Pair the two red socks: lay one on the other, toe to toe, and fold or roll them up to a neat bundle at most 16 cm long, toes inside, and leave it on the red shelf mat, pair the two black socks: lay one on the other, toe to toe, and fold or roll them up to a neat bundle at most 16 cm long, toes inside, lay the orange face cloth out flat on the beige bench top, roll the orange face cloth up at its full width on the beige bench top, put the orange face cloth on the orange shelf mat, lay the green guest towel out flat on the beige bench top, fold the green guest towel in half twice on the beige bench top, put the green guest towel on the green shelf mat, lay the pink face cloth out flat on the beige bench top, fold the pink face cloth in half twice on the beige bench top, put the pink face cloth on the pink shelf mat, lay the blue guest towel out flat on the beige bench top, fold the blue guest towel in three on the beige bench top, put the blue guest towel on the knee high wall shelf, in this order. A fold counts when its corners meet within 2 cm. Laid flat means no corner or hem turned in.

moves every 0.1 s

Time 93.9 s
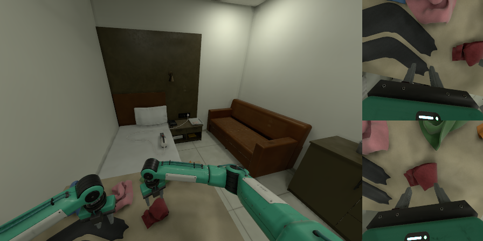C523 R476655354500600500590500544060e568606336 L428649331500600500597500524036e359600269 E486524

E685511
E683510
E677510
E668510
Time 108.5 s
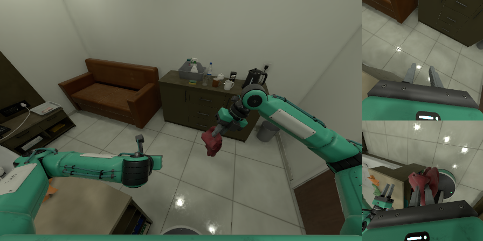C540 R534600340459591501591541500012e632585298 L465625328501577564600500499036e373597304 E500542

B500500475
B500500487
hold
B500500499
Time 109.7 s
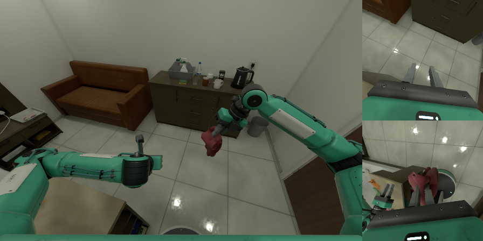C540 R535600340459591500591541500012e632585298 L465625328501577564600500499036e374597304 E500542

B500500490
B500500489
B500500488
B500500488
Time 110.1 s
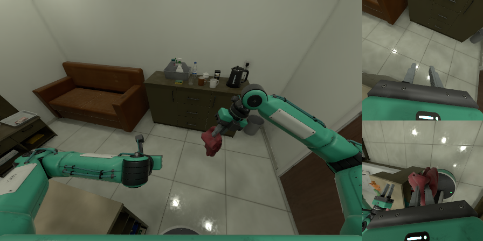C540 R535600340459591500591541500012e631585298 L465625328501577564600500499036e373597304 E500542

B500500487
B500500486
B500500485
B500500485
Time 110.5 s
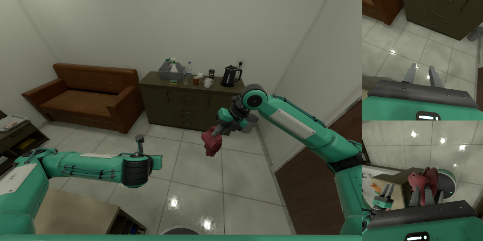C540 R535600340459591500591541500012e631585299 L465625328501577564600500499036e373597304 E500542

B500500484
B500500484
B500500483
B500500483
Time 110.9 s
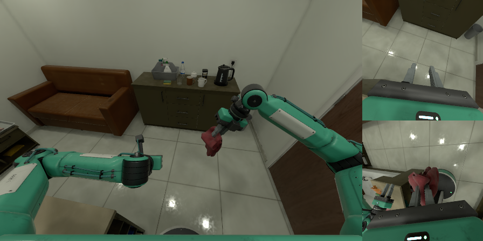C540 R535600340459591500591541500012e631585299 L465625328501577564600500499036e373597303 E500542

B500500483
B500500483
B500500482
B500500482
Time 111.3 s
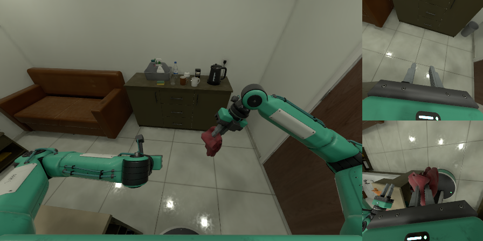C540 R535600340459591500591541500012e631585299 L465625328501577564600500499036e373597303 E500542

B500500482
B500500482
B500500482
B500500482
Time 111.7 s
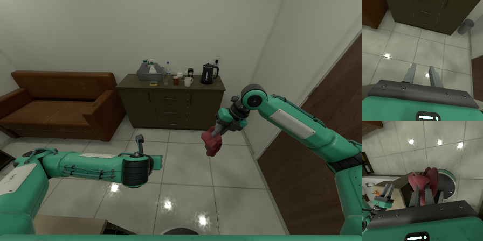C540 R535600340459591500591541500012e631585299 L465625328501577564600500499036e373597303 E500542

B500500482
B500500482
B500500482
B500500483
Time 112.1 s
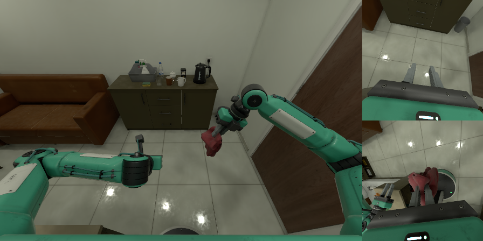C540 R535600340459591500591541500012e631585299 L465625328501577564600500499036e373597304 E500542

B500500484
B500500484
B500500484
B500500485
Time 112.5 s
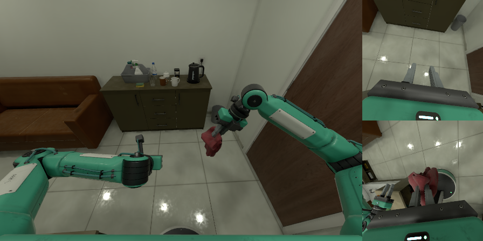C540 R535600340459591500591541500012e631585299 L465625328501577564600500499036e373597304 E500542

B500500486
B500500486
B500500486
B500500487
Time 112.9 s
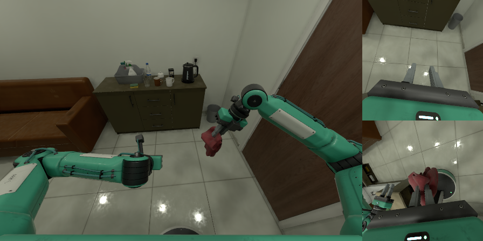C540 R535600340459591500591541500012e631585299 L465625328501577564600500499036e373597304 E500542

B500500489
B500500490
B500500490
B500500491
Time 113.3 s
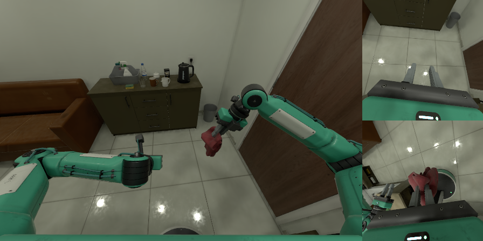C540 R535600340459591500591541500012e632585298 L465625328501577564600500499036e373597304 E500542

B500500492
B500500493
B500500494
B500500495
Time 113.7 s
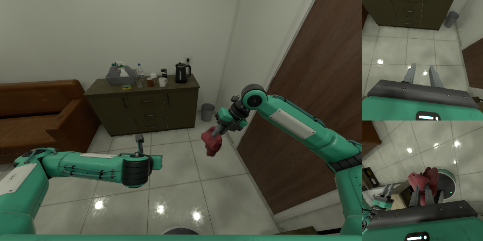C540 R535600340459591500591541500012e632585298 L465625328501577564600500499036e373597304 E500542

B500500496
B500500497
hold
B500500499
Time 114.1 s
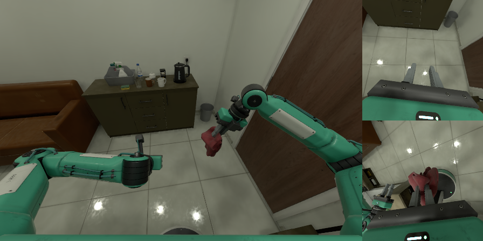C540 R535600340459591500591541500012e632585298 L465625328501577564600500499036e374597304 E500542

B500500495
B500500486
B500500475
B500500465
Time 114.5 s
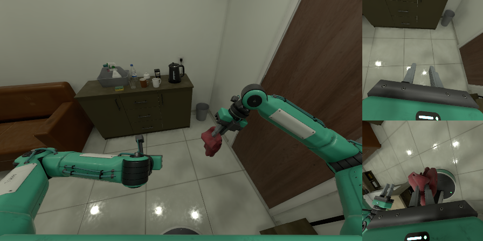C540 R535600340460591500591540500012e631585300 L465625328501577564600499499036e373597303 E500542

B500500454
B500500445
B500500437
B500500431
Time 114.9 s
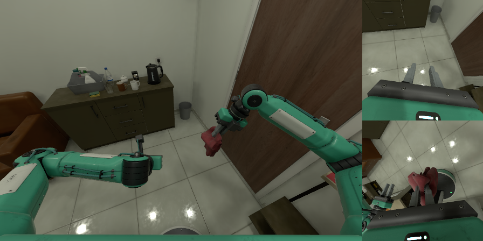C540 R535600340459591500591541500012e630585301 L465625328501577564600499499036e372597301 E500542

B500500426
B500500422
B500500420
B500500421
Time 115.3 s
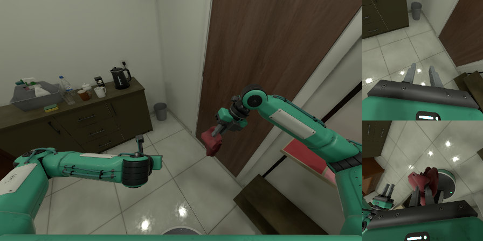C540 R535600340459591500591541500012e632585298 L465625328501577564600500499036e374597304 E500542

B500500424
B500500427
B500500432
B500500439
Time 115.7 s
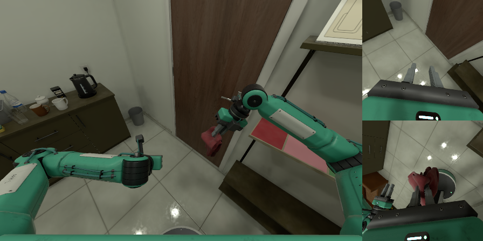C540 R535600340459591500591541500012e630585301 L465625328501577564600500499036e372597301 E500542

B500500448
B500500457
B500500468
B500500479
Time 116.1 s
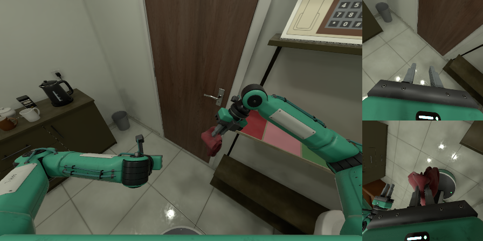C540 R534600340459591501591541500012e631585299 L465625328501577564600500499036e373597303 E500542

B500500490
hold
B500500499
B500500498
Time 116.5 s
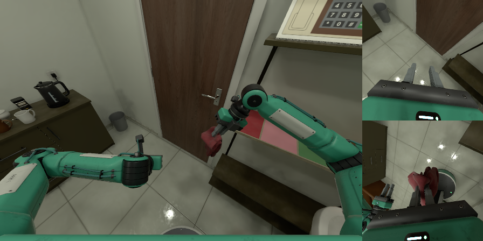C540 R535600340459591500591541500012e632585298 L465625328501577564600500499036e374597304 E500542

B500500497
B500500496
B500500495
B500500494
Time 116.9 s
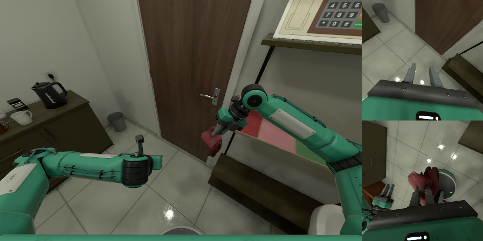C540 R535600340459591500591541500012e632585298 L465625328501577564600500499036e373597304 E500542

B500500493
B500500492
B500500490
B500500489
